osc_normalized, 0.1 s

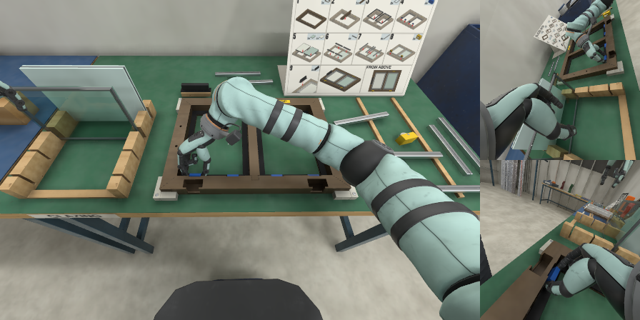R 423 100 20, -43 1 -90, 0 100 1, 16, tips 14 20 105, 13 58 106, 6 38 53. L 445 399 201, -1 0 -100, -71 71 0, 25, tips 13 -13 105, 12 -65 106, 5 -37 62. Base. Camera 183 0 430, 56 -2 -83, -3 -100 1

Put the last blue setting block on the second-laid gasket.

[0.000, 0.000, 0.000, 0.000, 0.000, 0.000, 0.51, 0.001, -0.015, 0.000, 0.004, 0.015, 0.000, 0.000, 0.000, 0.000, 0.000, 0.000, 0.000, 0.000, 0.000, 0.000, 0.37, 0.000, 0.000, 0.000, 0.000, 0.000, 0.000, 0.000, 0.000, 0.000, 0.000, 0.000, 0.000]
